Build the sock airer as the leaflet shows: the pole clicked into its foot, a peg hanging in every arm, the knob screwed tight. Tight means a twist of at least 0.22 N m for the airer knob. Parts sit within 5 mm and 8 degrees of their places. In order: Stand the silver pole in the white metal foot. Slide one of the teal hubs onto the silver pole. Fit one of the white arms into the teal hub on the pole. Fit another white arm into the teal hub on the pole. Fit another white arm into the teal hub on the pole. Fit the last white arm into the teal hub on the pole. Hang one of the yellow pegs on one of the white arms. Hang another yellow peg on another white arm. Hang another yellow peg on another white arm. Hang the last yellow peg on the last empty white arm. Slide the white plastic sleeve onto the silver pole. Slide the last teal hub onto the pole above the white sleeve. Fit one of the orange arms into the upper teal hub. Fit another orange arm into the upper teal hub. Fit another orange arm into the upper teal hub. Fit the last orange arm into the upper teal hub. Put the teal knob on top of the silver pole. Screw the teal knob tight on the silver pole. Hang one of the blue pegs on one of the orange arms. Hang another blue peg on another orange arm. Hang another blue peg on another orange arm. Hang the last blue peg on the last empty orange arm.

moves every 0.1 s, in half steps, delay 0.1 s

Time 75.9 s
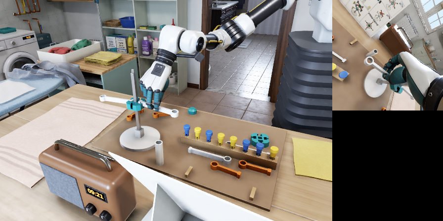C529 R487594433483598513457504410003t516537624i524555626m506555625r490543556l478542551e561557504

R499498502
hold
hold
hold
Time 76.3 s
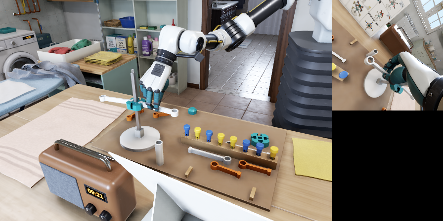C529 R486595433483598513457504410003t516538624i524556626m506555625r490543556l478542551e561556504

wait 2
R501500502
R503502505
R503502505
R501502504
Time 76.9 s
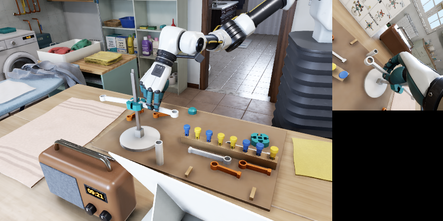C529 R487595433483598513457504410003t516538624i524556626m506555625r490543556l478542551e561557504

R501502504
hold
R501500504
hold
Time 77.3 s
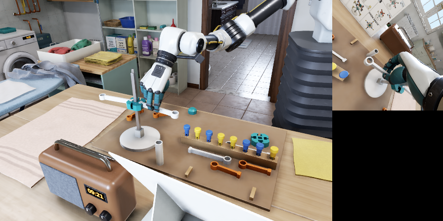C529 R487596433483598512457504410003t516538624i524556626m506555625r490543556l478542551e561557504

hold
R501496502
hold
hold
hold
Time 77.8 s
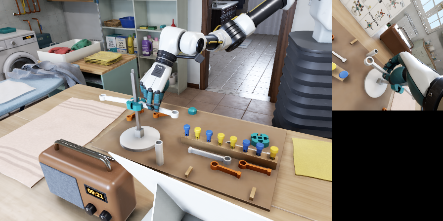C529 R487595433483598513457504410003t516538624i524556626m506555625r490543556l478542551e561557504

Rt499515494i498492497m500494497
Rt500507498i499496499m500497499
R501500502t500499500i500501500m500501500
Rt500497500i500503500m500502500
Rt500496500i500504500m500504500
Rt499492500i500509500m500509500r500499502l500499501
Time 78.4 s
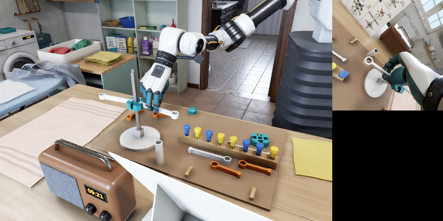C529 R486596434483598513457504410008t516535625i524558626m506557625r490543556l478542551e561557504

Rt499494500i500507500r500498506l500498505
Rr500499504l500498504
Rr500497504l501499506
Rr500498504
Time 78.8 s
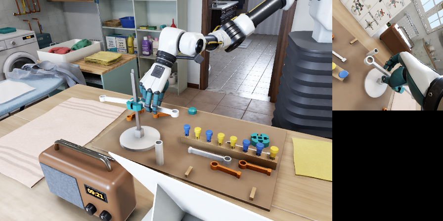C529 R486596433483598513457504410021t515529625i524565626m506565625r490541561l478540555e561557504

Rm500499500l501500504
R502496501l500500502
Rr500500502
hold
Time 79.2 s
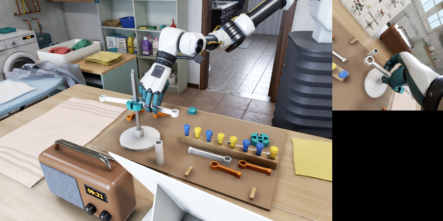C529 R486596433483598513457504410021t515529625i524565626m506565625r490539565l478539559e562557504

Rr500501501
Rr500501501
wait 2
R505496504
R505494506
hold
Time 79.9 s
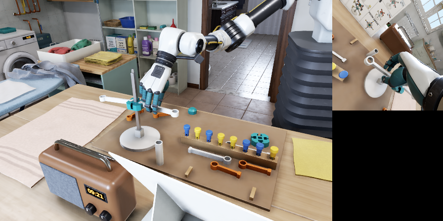C529 R486596434483598513457504410021t515529625i524565626m506564625r490540566l478539559e561557505

hold
hold
R506476500
R509456499
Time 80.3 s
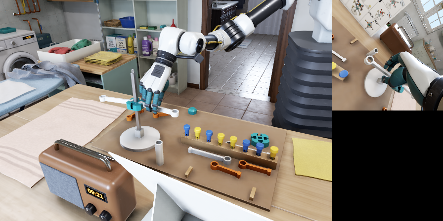C529 R487595434484598513457505410021t515529625i524565626m506564625r490540566l478539559e561557505

R520442498498500501500
R537442495494500500500
R571458494489500501500
R600476493485500502500
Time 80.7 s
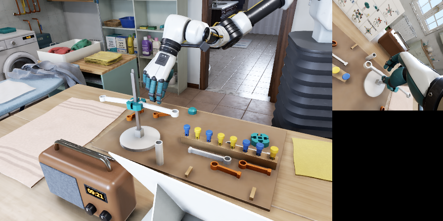C529 R494584432483598509457500410021t515529625i524565626m506564625r490540566l478539559e559555512

R626498492481500500500
R635514491475500499500
R637528489473500500500
R635538489471500499500
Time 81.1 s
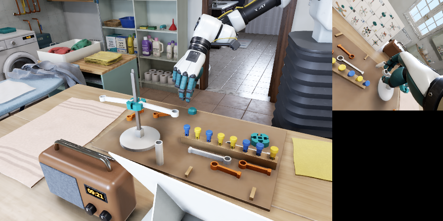C529 R520587430481598493457485411021t515529625i524565626m506564625r490540566l478539559e559556532

R631550488471502499500
R627560488471502499500
R619572488473500500500
R604582488477500501500
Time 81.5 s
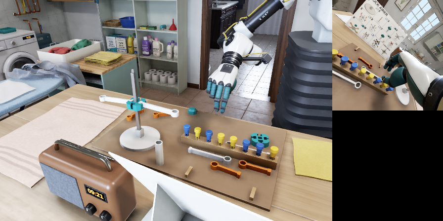C529 R545599426480594474456467416021t515529625i524565626m506564625r490540566l478539559e579577537

R580594491480500502500
R554594494485500502500
R530580497489500501500
R515558498492500500500
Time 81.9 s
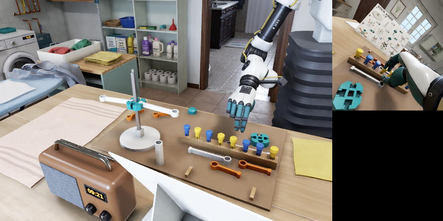C529 R558617425479591463456458421021t515529625i524565626m506564625r490540566l478539559e602590537

R504528499
hold
R502498499
hold
hold
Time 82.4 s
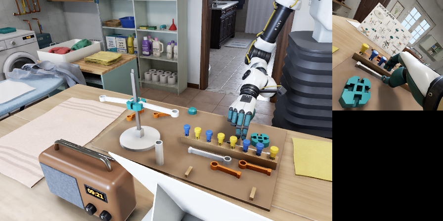C529 R558621424479590461457456421021t515529625i524565626m506564625r490540566l478539559e604591538

hold
hold
R499498498
R499498496
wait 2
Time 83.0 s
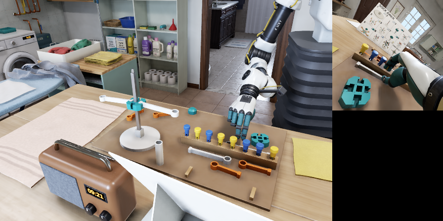C529 R558621424479590461456456421021t515529625i524565626m506564625r490540566l478539559e604591537

hold
R503520505t500503499i500497499m500499500
R506540508t500508498i499495499m500497499r500500498l501500499
R506544508502502501500t500503500i500498500m500499500r500499500l501500500
